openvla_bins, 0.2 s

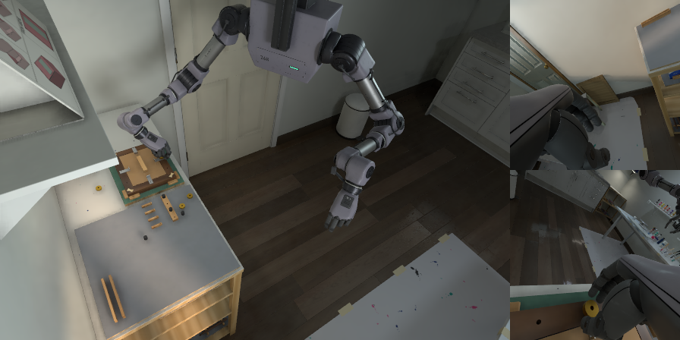R -439 -70 1487, -4 68 73, 99 13 -6, 29, tips 15 25 124, 22 69 125, 5 69 125, -11 40 66, -27 38 60. L 274 185 1140, -9 67 73, 47 -62 63, 34, tips 15 -23 124, 23 -71 125, 5 -71 125, -11 -40 66, -27 -38 60. Base. Camera 1142, 8 -67 -73

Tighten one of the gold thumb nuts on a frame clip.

128 128 128 128 128 128 54 128 130 128 128 125 128 128 125 128 128 128 128 128 128 128 128 128 128 128 128 128 90 128 128 128 128 128 128 128 128 128 128 128 128 128 128 128 128 128 128
